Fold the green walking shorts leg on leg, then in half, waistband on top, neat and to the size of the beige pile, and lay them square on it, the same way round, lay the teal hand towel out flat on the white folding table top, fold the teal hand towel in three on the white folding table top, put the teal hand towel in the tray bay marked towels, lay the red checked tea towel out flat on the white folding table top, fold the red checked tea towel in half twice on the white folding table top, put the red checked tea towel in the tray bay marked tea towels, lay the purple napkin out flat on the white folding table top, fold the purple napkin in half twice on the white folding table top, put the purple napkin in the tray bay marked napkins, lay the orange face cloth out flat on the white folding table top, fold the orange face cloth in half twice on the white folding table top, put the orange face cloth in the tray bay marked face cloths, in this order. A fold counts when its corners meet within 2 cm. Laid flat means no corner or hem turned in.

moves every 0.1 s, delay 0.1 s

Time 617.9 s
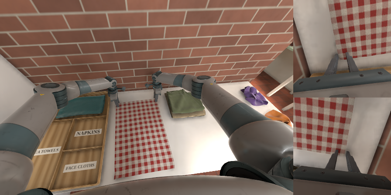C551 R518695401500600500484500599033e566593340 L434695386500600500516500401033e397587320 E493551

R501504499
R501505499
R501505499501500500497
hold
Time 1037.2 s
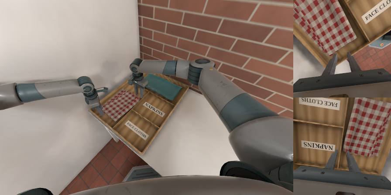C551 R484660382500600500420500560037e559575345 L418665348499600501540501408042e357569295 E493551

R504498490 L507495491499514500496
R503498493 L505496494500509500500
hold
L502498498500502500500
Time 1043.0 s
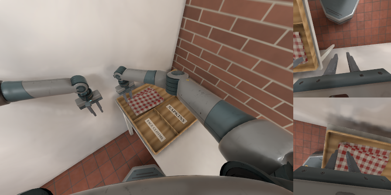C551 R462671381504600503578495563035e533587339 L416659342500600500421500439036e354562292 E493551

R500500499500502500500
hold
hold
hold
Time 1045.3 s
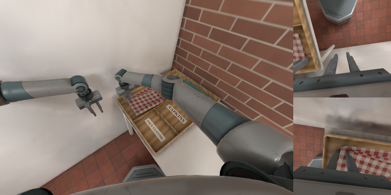C551 R459678382501600500581500559030e528591336 L416659342500600500419500441036e354562292 E493551

hold
R504500501500500500495
R504500501500500500500
R504499501500500500496
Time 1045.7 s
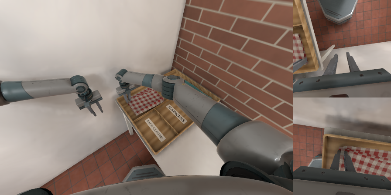C551 R460678383500600500581500559016e529591336 L416659342500600500419500441036e354562292 E493551

hold
R503499500
hold
hold
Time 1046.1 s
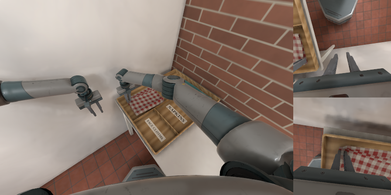C551 R460678383500600500581500559012e529591336 L416659342500600500419500441036e354562292 E493551

hold
R502499500500500500497
R503498501500500500490
R504499501500500500497
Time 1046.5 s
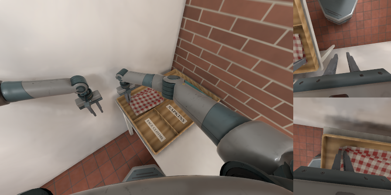C551 R460678384500600500581500559005e529591337 L416659342500600500419500441036e354562292 E493551

R504504499500500500495 L501499500
hold
R503499500
hold
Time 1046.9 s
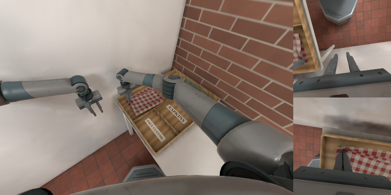C551 R461678384500600500581500559002e530591336 L416659342500600500419500441036e354562292 E493551

hold
hold
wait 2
R503494498e499494502
R504487497e504492504
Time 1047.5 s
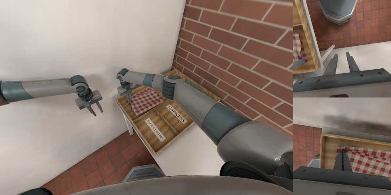C551 R461678384500600500581500559002e530591337 L416659342500600500419500441036e354562292 E493551

R505479494e510489507
R506473491
R508470488
R510470487
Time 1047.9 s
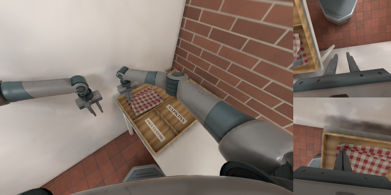C551 R463672382500600501581500559002e536587339 L416659342500600500419500441036e354562292 E493551

R509474488
R507479490
R505487493
hold
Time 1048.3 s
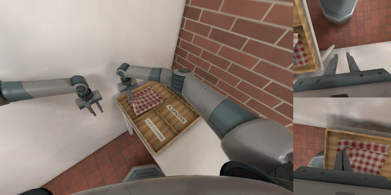C551 R465665379500600501581500559002e540585341 L416659342500600500419500441036e354562292 E493551

hold
R501498498
hold
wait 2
R506493494500504500500
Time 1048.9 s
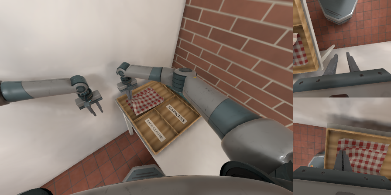C551 R465664379500600500581500559002e541584341 L416659342500600500419500441036e354562292 E493551

R510487489500509500500
R516479483500516500500
R521474479500520500500 L503498499
R524473476499523500500e531492505 L503498500
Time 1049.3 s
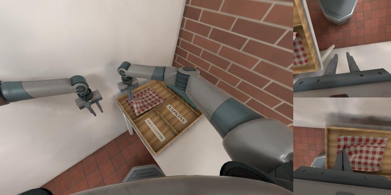C551 R469659375500600501588500548002e548583343 L416659342500600500419500441036e354562292 E493551

R526476474499524500500 L504498501
R526480474499525500500 L504499501
R526485473499525500500 L505499502
R527487475499525500500 L506500505
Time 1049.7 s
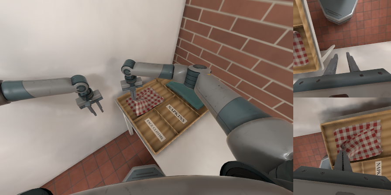C551 R476652367500600501597500523002e559581344 L417658343500600500419500441036e354562292 E493551

R528489475499525500500 L509501508e510499512
R528491476499525500500 L512501513
R527492476499525500500 L516501516
R526493476499525500500 L518501520
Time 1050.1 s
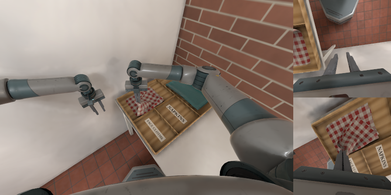C551 R485650360500600500600500496002e568583343 L420660346500600500419500441036e357563296 E493551

R524493476500525500500 L520501522
R523494476500525499500 L522501524
R521496476500524499500 L525501526501500500503
R519498477499523500500e518506495 L531502529
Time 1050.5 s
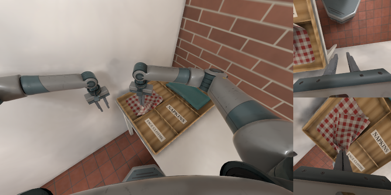C551 R491649354500600501596500473002e574585341 L425660353500600500419500441038e362564301 E493551

R518501478499522500500 L536503533501500499496
R517504479499522500500 L542504537
R515506480500522500500 L546505540e549508535
R512506483500522500500 L547505541
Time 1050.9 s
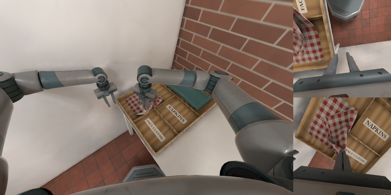C551 R496649347500600500587500450002e580586339 L436661363501600500419501441035e372565310 E493551

R510504485500522500500 L546507539502500499500
R508502488500520500500 L543512536
R507500490500517500500 L540519531502500499503
R505499492500513500500 L532522526502500499500
